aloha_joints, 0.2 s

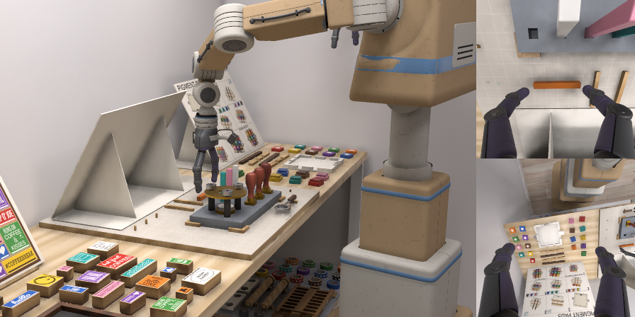R joints 132 30 -93 124 -84 40 96, 287 -196 401, 0 0 -100, 0 100 0, 126, tips 0 -74 146, 0 74 147. L joints 82 24 -117 67 -59 4 59, 444 283 55, 0 0 -100, -23 97 0, 86, tips 0 52 146, 0 -51 147. Torso joints 601. Base. Camera -598 1701 540, 54 -81 -23, -83 -56 1
[1.434, 0.420, -2.045, 1.168, -1.028, 0.077, 1.035, 0.68, 0.000, 0.052, 0.146, 0.000, -0.051, 0.147, 2.304, 0.519, -1.623, 2.170, -1.458, 0.694, 1.676, 1.00, 0.000, -0.074, 0.146, 0.000, 0.074, 0.147, 0.601, 0.000, 0.000, 0.000]

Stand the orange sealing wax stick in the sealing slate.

[1.428, 0.430, -2.024, 1.169, -1.043, 0.067, 1.097, 0.56, 0.000, 0.045, 0.146, 0.000, -0.039, 0.147, 2.304, 0.519, -1.623, 2.170, -1.458, 0.694, 1.676, 1.00, 0.000, -0.074, 0.146, 0.000, 0.074, 0.147, 0.601, 0.000, 0.000, 0.000]
